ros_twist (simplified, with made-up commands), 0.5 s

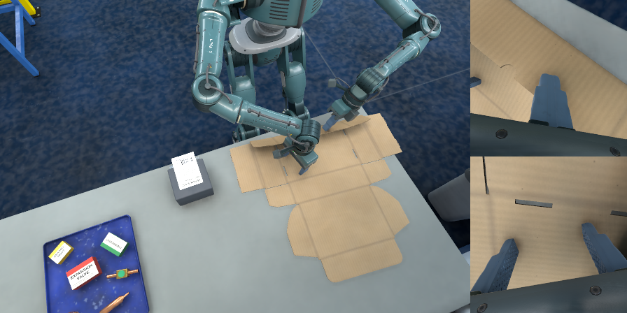R 500 -119 15, 0 0 -100, -97 -26 0, 75. L 427 33 57, 8 -41 -91, -19 89 -42, 0. Base. Camera 781 -430 876, -39 13 -91, 33 94 -1

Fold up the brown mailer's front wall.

right_twist: {linear: {x: 0.000, y: 0.000, z: 0.000}, angular: {x: 0.00, y: 0.00, z: 0.00}}
right_gripper: {position: 0.075}
left_twist: {linear: {x: -0.022, y: 0.000, z: 0.016}, angular: {x: 0.01, y: 0.00, z: 0.16}}
left_gripper: {position: 0.000}
cmd_vel: {linear: {x: 0.000, y: 0.000}, angular: {z: 0.000}}
